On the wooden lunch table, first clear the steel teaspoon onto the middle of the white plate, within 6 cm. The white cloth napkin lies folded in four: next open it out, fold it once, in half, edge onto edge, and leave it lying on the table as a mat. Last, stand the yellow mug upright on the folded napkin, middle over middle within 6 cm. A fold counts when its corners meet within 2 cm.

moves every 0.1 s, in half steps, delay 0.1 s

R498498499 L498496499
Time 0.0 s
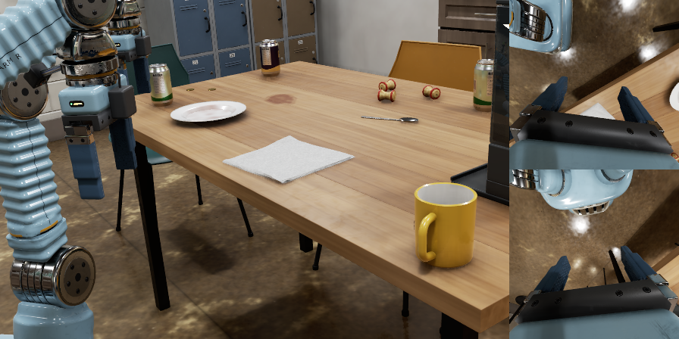C520 R445567439500600500522500597094e390548397 L432567560500600500523500597094e391546502

R498492499 L498490499
R498478499e500482500 L498478499e500482500
R498460499e498464499 L498462499e499464497
R496454498e497450496 L496454498e497452496
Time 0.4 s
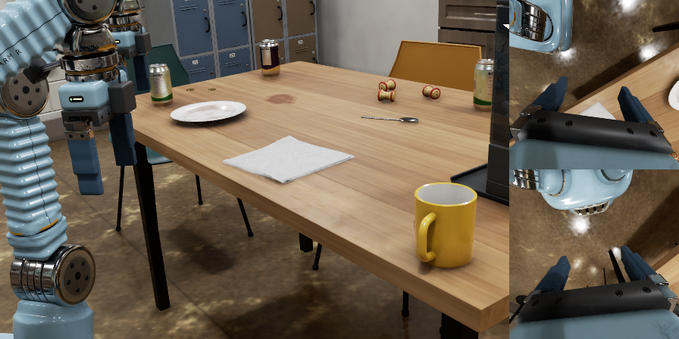C520 R445564439500600500522500597094e390547398 L432565560500600500523500597094e392545503

R496462498e497460496 L496460498e499460497
R498476499e499476497 L498476499e498476499
Re500492500 L498490499e500492500
R498496499
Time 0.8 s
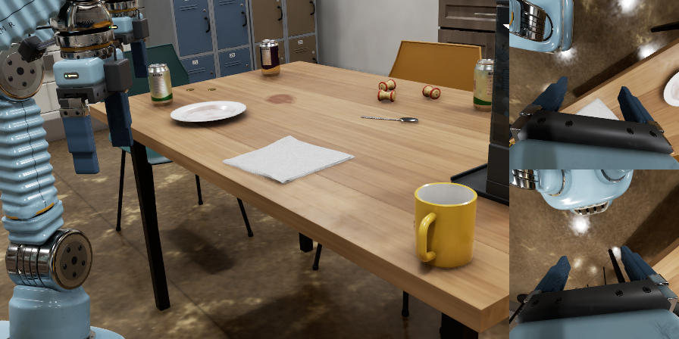C520 R445558439500600500522500597094e390539397 L432559560500600500523500597094e391537502

hold
hold
L536502517501466494500
L572506535499432488500
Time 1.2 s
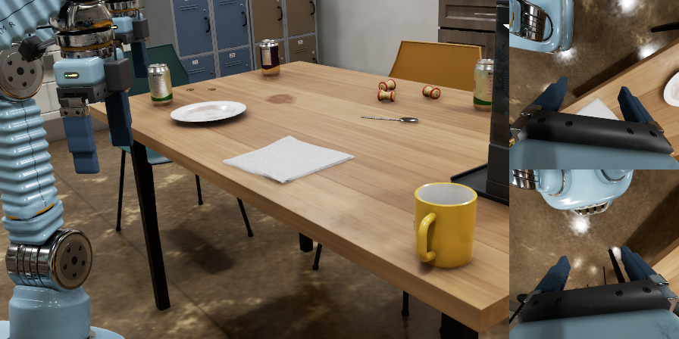C520 R445558439500600500522500597094e390539397 L432559560500600500522500598094e391537502

L597512548498412486500
L597510548498412486500
L598510546501412485500
L598512546499412484500
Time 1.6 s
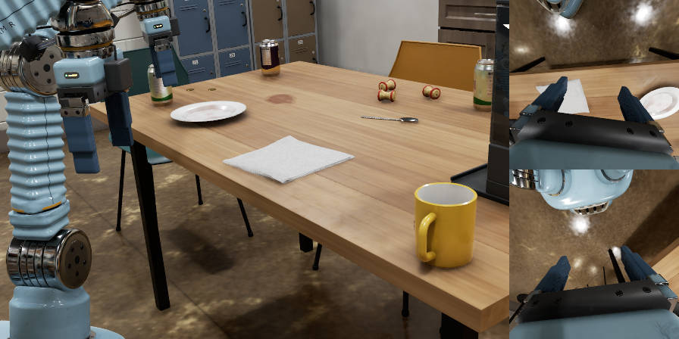C520 R445558439500600500522500597094e390539397 L450561569508600502465501594094e400538511

L596514545497412480500
L598514546493414474500
L599514547491414470500
L598516546490416468500
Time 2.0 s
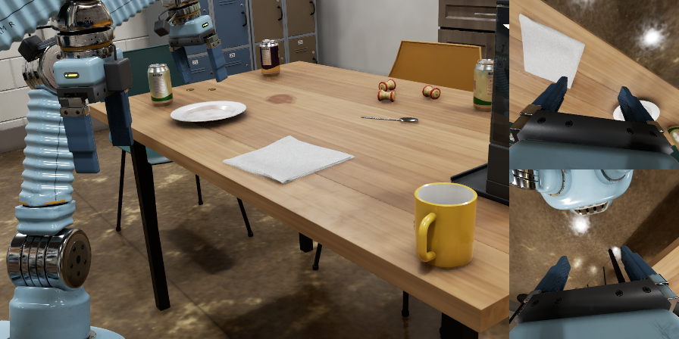C520 R445558439500600500522500597094e390539397 L470565579519598507419511558094e406542524

L598518546488416467500
L598518546488416467500
L599520547484418465500
L599522547480422460500e528534551
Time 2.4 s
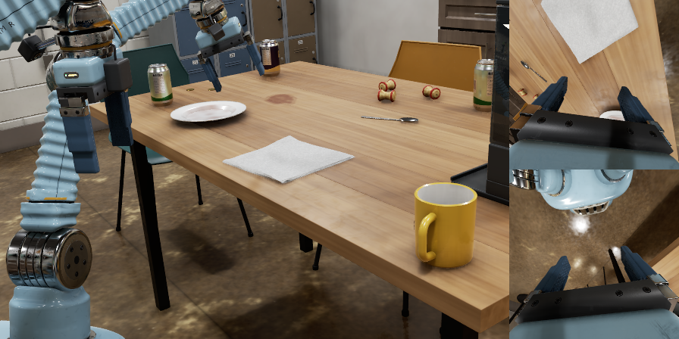C520 R445558439500600500522500597094e389539397 L489569588533594513406533504094e410547536

L600522546476424456500e526534545
L598524546472426454500e524530537
L599524545470428453500
L597526548470430453490
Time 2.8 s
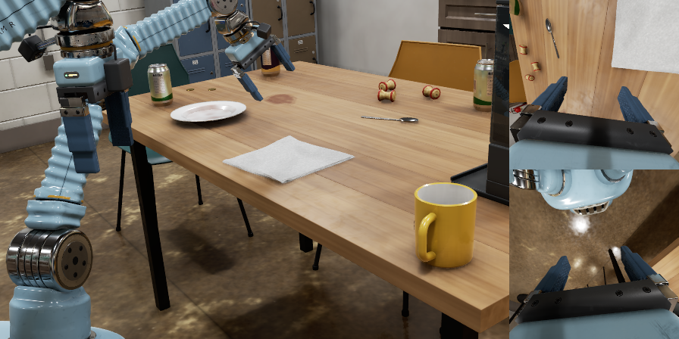C520 R445558439500600500522500597094e390540397 L508575597550585519429552453094e416554545

L597528548470430450500
L595528547466434448469
L595530543461442446500
L597532544455448443460
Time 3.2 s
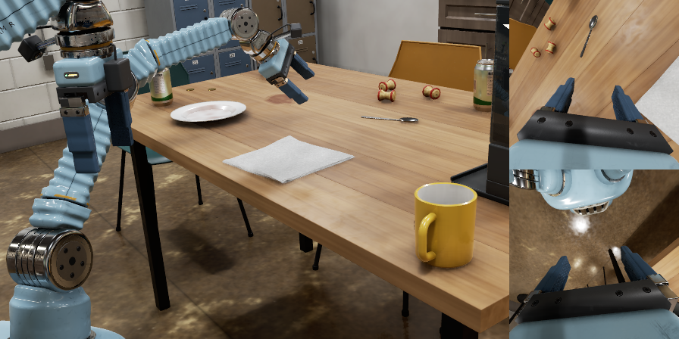C520 R445558439500600500522500597094e389539397 L527581607565571527477552418063e422560549

L594530545454450440472
L594530545453450439460
L593532546454450438472
L588530544456454441500
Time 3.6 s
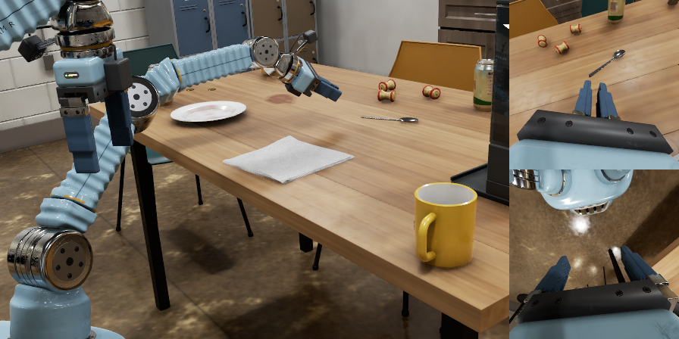C520 R445558439500600500522500597094e389539397 L548589617580550533528518406000e434571555

L558518528471468460500
L525502508
hold
hold
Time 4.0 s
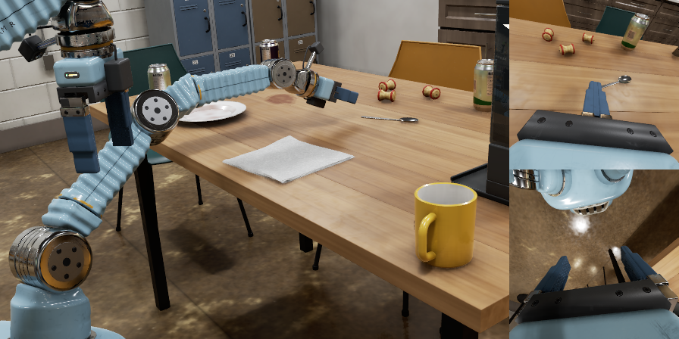C520 R445558439500600500522500597094e389539397 L555592621583541539543500410000e439576555

L498496499
L505504503501500498500
L519520512501498498500e530530498
L533534519502498496500e549550496
L539538520502496496500e559566495
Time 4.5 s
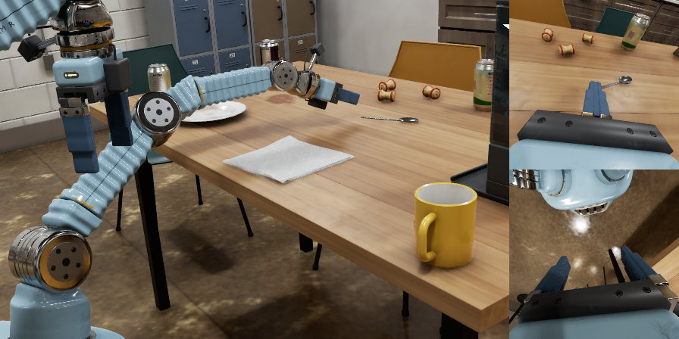C520 R445558439500600500522500597094e389539397 L557594622583540539543500410000e441578555

L530528516e547560495
L514512507
hold
L496494498501500498500
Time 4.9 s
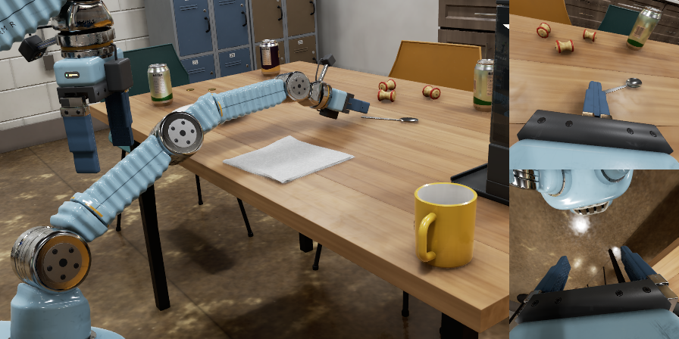C520 R445558439500600500522500597094e389539397 L563601625583539541544500410000e450589555

hold
hold
L500502500
L502508501
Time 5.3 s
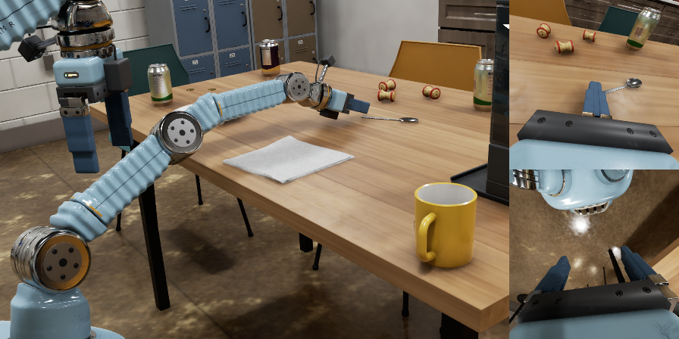C520 R445558439500600500522500597094e389539397 L563601625583538541544500410000e450588555

L502512501
L501510498
L489506490499500502500
L478502482498500504500
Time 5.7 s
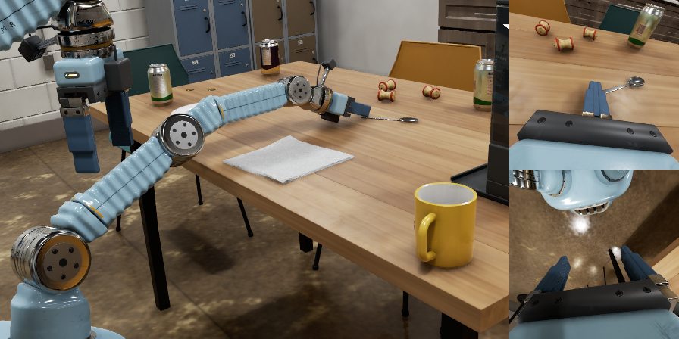C520 R445558439500600500522500597094e389539397 L564603625583538541544500410000e450590555

L466502473496500507500e464436486
L460500468496500507500e464430479
L452500462495500509500e462428473
L449500460494500511500e460434473
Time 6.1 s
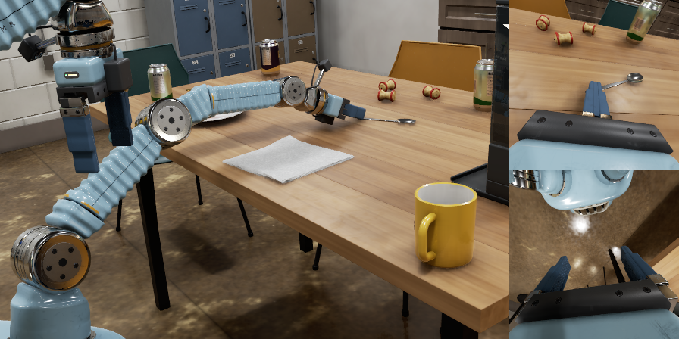C520 R445558439500600500522500597094e389539397 L559603621582541540544500410000e444578553

L449500460494500511500e464442470
L451500461494500511500e467448469
L449500460495500509500e467450469
L449500460495500509500e465452468
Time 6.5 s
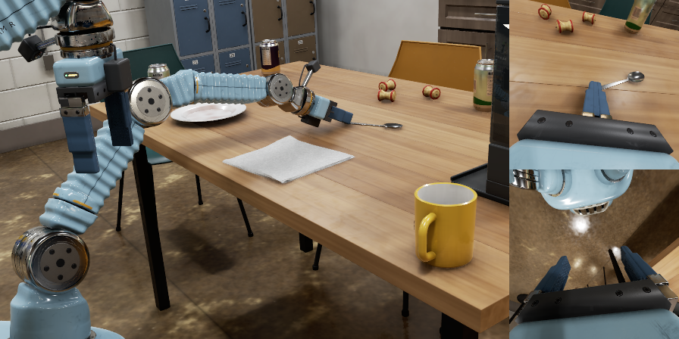C520 R445558439500600500522500597094e390539397 L548603612579548539545500410000e434563545

L449500460496500507500e464458470
L451500461496500507500e466462471
L451500459496502507500e467464469
L455500461496502507500
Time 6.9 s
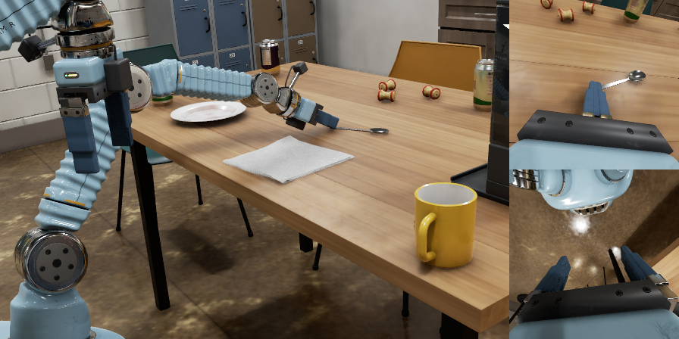C520 R445558439500600500522500597094e390539397 L539604606577551539545500411000e428556541

L469500473497500505500
L484500487
hold
hold
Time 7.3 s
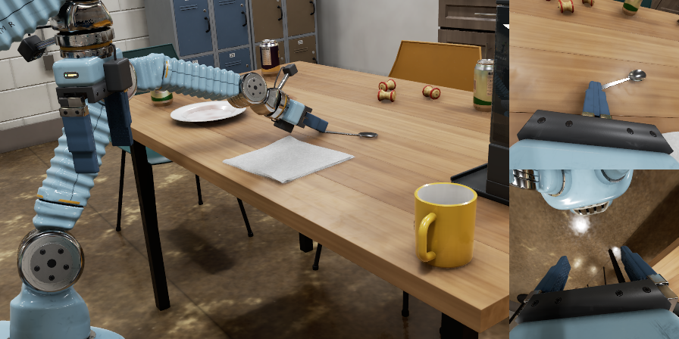C520 R445558439500600500522500597094e390539397 L533604601575554538545500411000e423552537

hold
L504480497499504502500
L507464495499508502510
L512460490499524502500
L512474486499542502511
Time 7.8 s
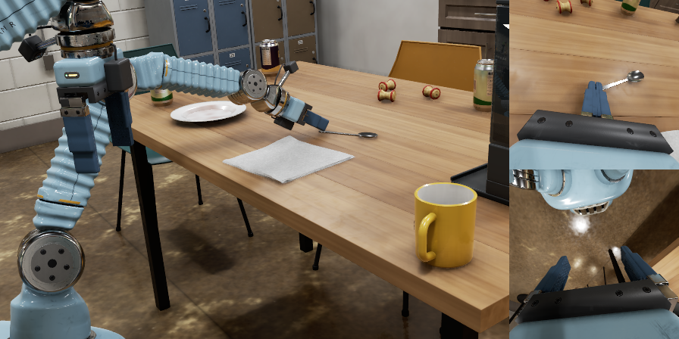C520 R445558439500600500522500597094e390539397 L534601601576555536543500410008e423552537

L515486483500556500500
L518488478501562498509
L519488476501564498500
L516488477500564500509
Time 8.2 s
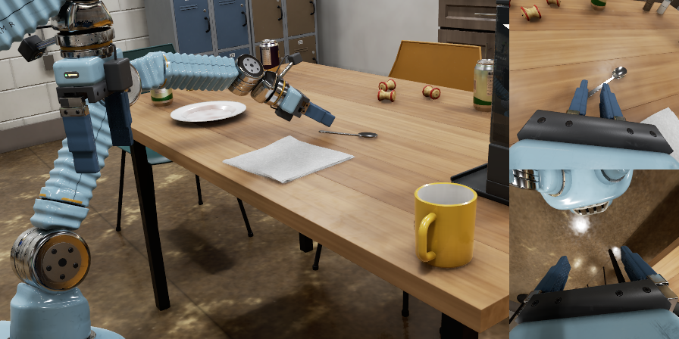C520 R445558439500600500522500597094e389539397 L537598597583556510511500401028e424557544

L516490479500562500500
L513490480500558500500
L508494484500544500500
hold
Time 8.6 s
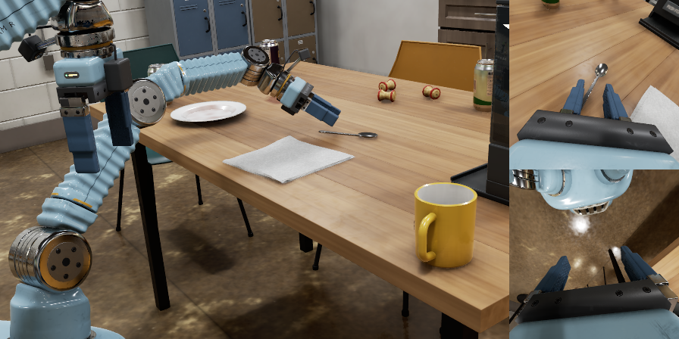C520 R445558439500600500522500597094e389539397 L540597593579556476470500404037e434571554

hold
hold
hold
hold
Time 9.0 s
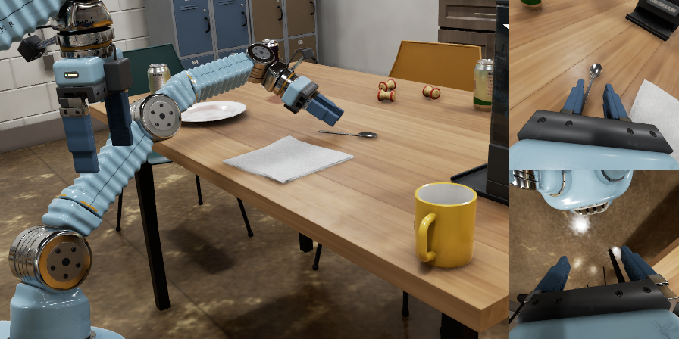C520 R445558439500600500522500597094e389539397 L541597592576556468461500408037e439578557

hold
L496496498
L497492496
hold
L497494496
L496496498
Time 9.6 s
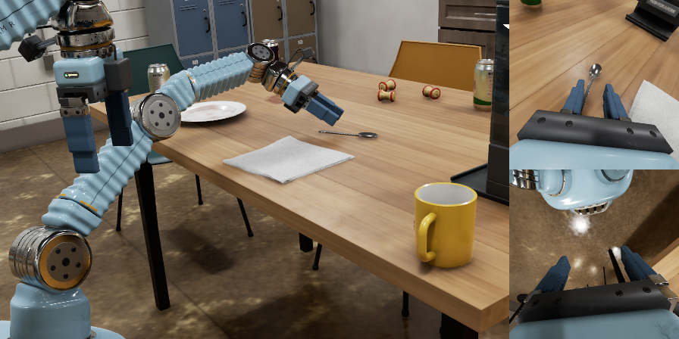C520 R445558439500600500522500597094e389539397 L541596592576556468461500408037e438577557

hold
hold
L504510505
L511524508
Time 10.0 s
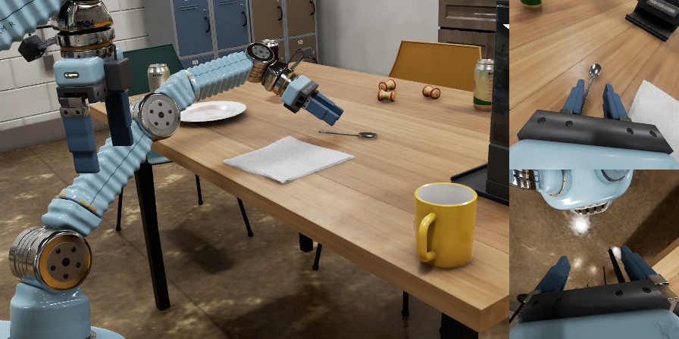C520 R445558439500600500522500597094e389539397 L541596592576556468461500408037e438577557

L513530509
L509522505
L504516502
L502516501
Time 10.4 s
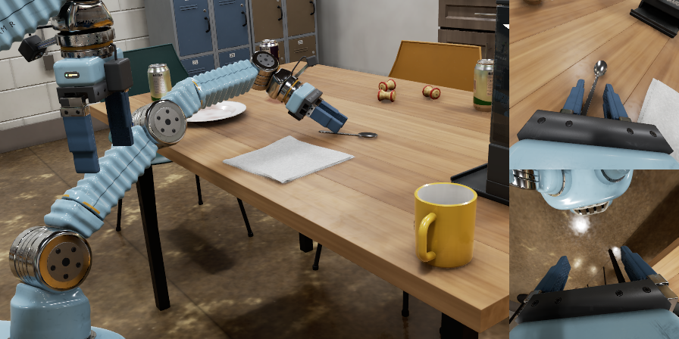C520 R445558439500600500522500597094e389539397 L543602594576556468461500408037e441581558

L499510502
hold
L498498499
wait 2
L498498499500500500463
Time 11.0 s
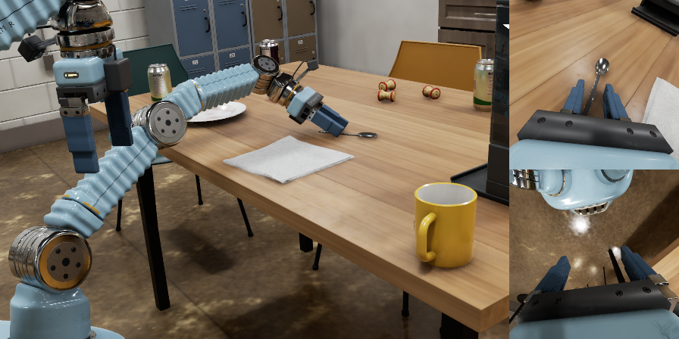C520 R445558439500600500522500597094e389539397 L544604594577556468461500408037e441582558

hold
hold
hold
hold
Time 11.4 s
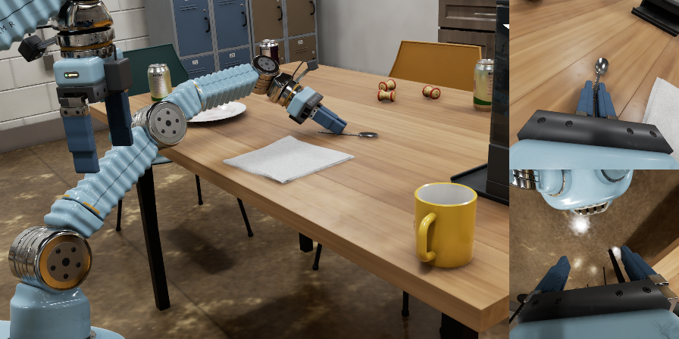C520 R445558439500600500522500597094e389539397 L543604594577556468461500408010e441582558

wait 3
L496484495
L490468493
L482450486
L475444483
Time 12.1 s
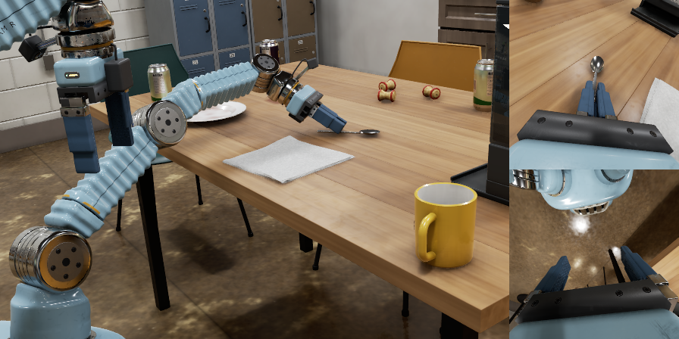C520 R445558439500600500522500597094e389539397 L543602594576556468461500408009e441581558

L468438479
L466440478
L476458485
hold
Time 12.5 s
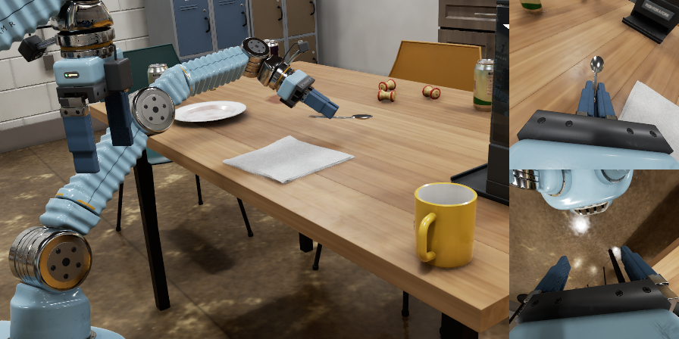C520 R445558439500600500522500597094e389539397 L538591590577556468461500408009e435572555

hold
hold
L497494496
hold
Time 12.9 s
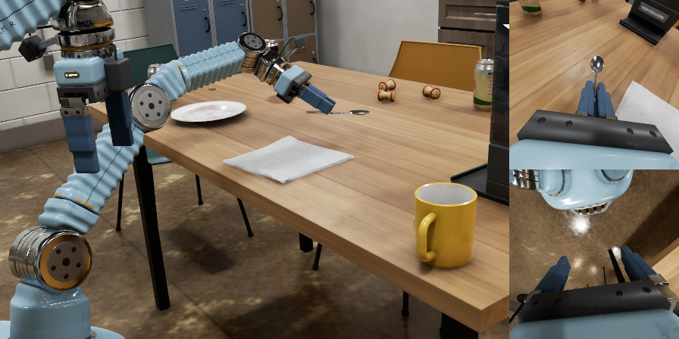C520 R445558439500600500522500597094e389539397 L537590590576556468461500408009e434571555

hold
L460492529500492500500
L424490560500484500500
L398486580501478498500
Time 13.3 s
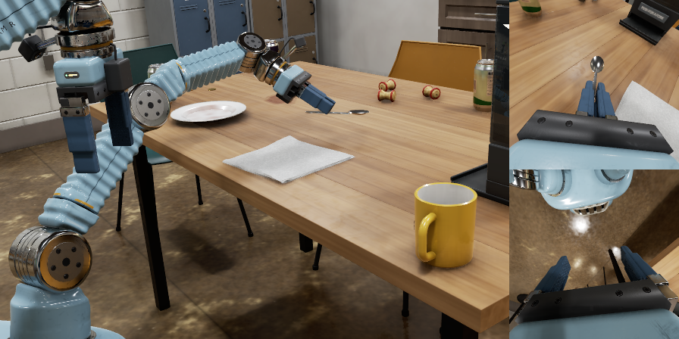C520 R445558439500600500522500597094e389539397 L535589591577556469462500407009e433570554

L398488578500480500500
L399488578500480500500
L399490576500480500500
L399490576500478500500
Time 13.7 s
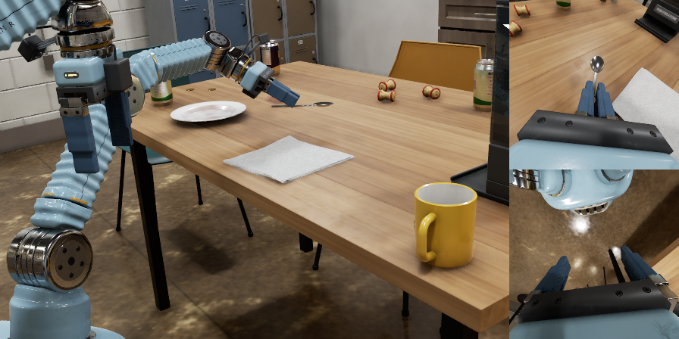C520 R445558439500600500522500597094e389539397 L515588607581556480476500403009e420563554

L401492577500478500500
L401494577500478500500
L399496578500478500500
L399496576500478500500
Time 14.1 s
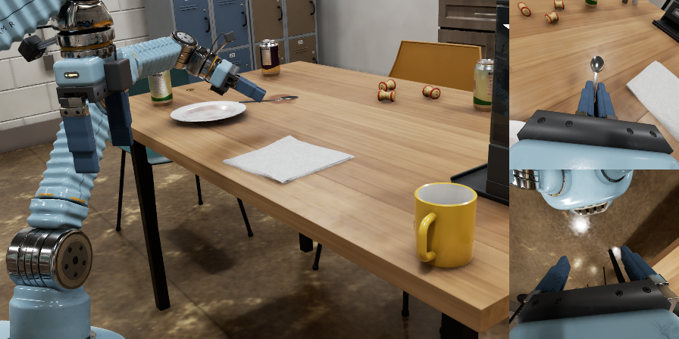C520 R445558439500600500522500597094e389539397 L496587622583555492491500400009e413560555

L399498578502478501500
L399500578500478500500
L399500578500478500500
L401502577500480500500
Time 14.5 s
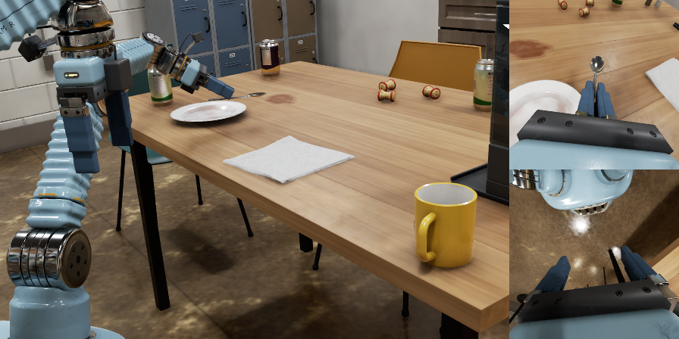C520 R445558439500600500522500597094e389539397 L476587638583556505506500400009e408562558

L407506575500480500500
L430516565500484500500
L457528552500488500500
L484542539
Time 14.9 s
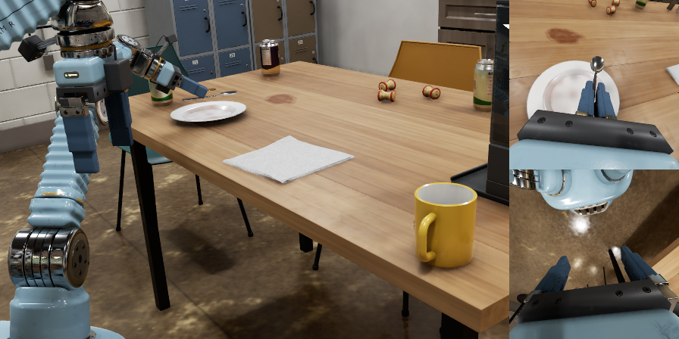C520 R445558439500600500522500597094e390539397 L459589652581556515519500402009e403568565

L499548529
L503542515
L502530505
L500514500
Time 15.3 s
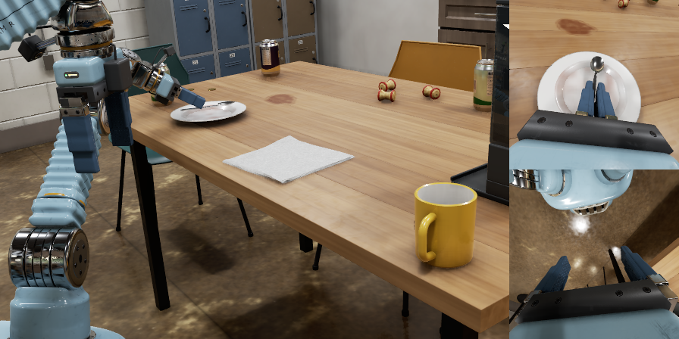C520 R445558439500600500522500597094e389539397 L457599659581556517521499402009e403575569

hold
hold
hold
L499498497500500500521
hold
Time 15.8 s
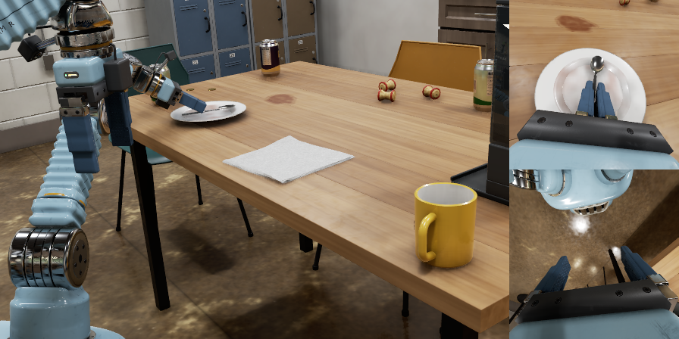C520 R445558439500600500522500597094e389539397 L457600659581556517521500402009e403575569

hold
hold
hold
hold
hold
